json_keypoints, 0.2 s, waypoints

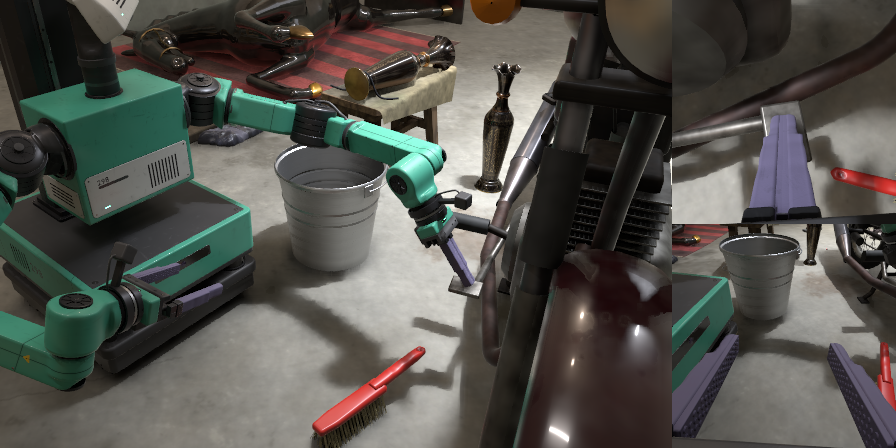R 411 -109 322, -17 93 -32, 99 15 -7, 80. L 691 306 220, 59 10 -80, 17 -99 0, 0. Camera 1084 -552 921, -54 65 -54, 76 64 0
{"right": {"points": [430.7, -220.3, 361.0, 361.3, -116.3, 325.3, 459.9, -100.9, 318.8]}, "left": {"points": [621.1, 294.2, 316.4, 693.1, 296.2, 219.9, 689.8, 315.9, 219.9]}}

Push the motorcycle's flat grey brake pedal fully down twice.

{"right": {"points": [431.4, -219.9, 360.2, 362.0, -115.9, 324.5, 460.6, -100.5, 317.8]}, "left": {"points": [622.1, 295.5, 295.9, 692.3, 297.6, 198.0, 688.9, 317.3, 198.1]}}
